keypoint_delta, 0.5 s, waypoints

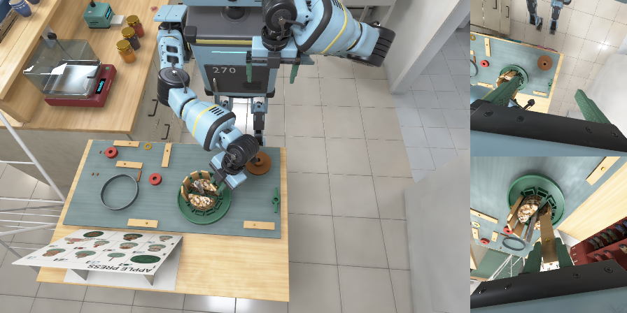R -96 817 309, -44 88 -17, 64 17 -75, 27. L 79 572 545, 0 100 0, 100 0 -8, 110. Base. Camera 1051, -4 89 45, 100 4 0

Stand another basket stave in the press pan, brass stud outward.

R515574516509502512454487542 L500500500 B500500500
